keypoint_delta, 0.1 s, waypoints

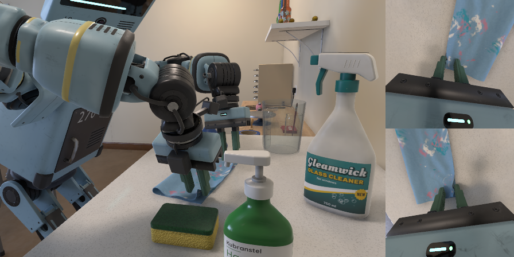R 2 235 477, 16 93 34, 90 0 -43, 23. L 90 236 652, 5 96 -26, -89 16 42, 21. Camera 261, -1 24 97, 100 3 0

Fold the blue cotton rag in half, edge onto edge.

R499500501497500501505499497 L499500500497500501505498497
